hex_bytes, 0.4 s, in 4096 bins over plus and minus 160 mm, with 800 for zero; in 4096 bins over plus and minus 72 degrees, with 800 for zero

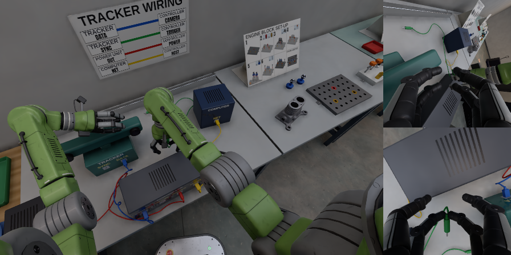R -100 678 372, 1 100 -9, -99 0 -13, 59, tips 18 -38 147, 18 38 147, -18 8 143, -18 -10 144. L -274 567 410, 72 59 36, 67 -72 -17, 20, tips 18 18 146, 18 -18 146, -18 -18 146, -18 18 146. Base. Head -6 55. Camera 1673, 0 82 57, 100 0 0

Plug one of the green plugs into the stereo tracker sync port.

82382D7F48057FC8008648008008008008008008008008008008008007E37F17C97FB804802D7B8008008008008008008008008008008008006DDB58951800800
